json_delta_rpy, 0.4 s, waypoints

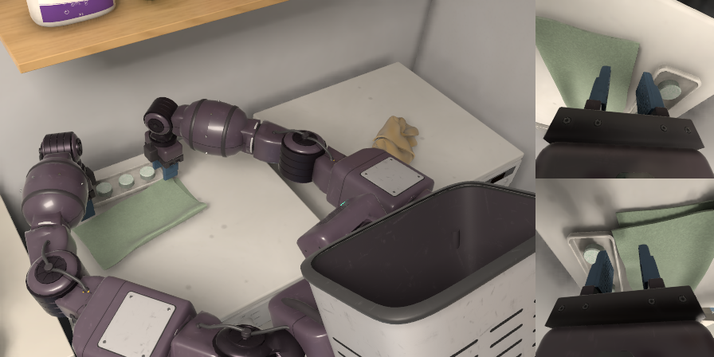R 857 64 68, 4 1 -100, -99 -12 -4, 38. L 829 295 68, -16 -3 -99, 98 12 -16, 38. Camera -180 498 1123, 58 -42 -70, -55 -83 5

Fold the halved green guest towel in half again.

{"right": {"position": {"x": 2.3, "y": -0.7, "z": 6.5}, "rotation": {"roll": 0.2, "pitch": -0.5, "yaw": -0.1}}, "left": {"position": {"x": 3.6, "y": 0.1, "z": 6.3}, "rotation": {"roll": 0.1, "pitch": 0.5, "yaw": 0.4}}}
